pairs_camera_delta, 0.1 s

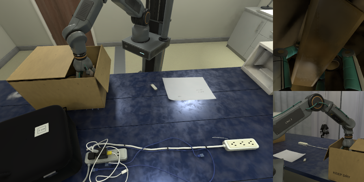R -288 -67 743, -7 68 73, -100 -2 -8, 57, tips 0 -53 147, 28 17 146, -11 21 144. Camera 615, -1 -68 -73

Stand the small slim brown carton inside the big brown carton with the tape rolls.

position x=+0 y=+0 z=+0 rotation rx=+0.0 ry=+0.1 rz=-0.1 grip=+3 thumb thumb_x=+0 thumb_y=-3 thumb_z=+0 index index_x=+3 index_y=+1 index_z=+0 middle middle_x=-3 middle_y=+1 middle_z=+0
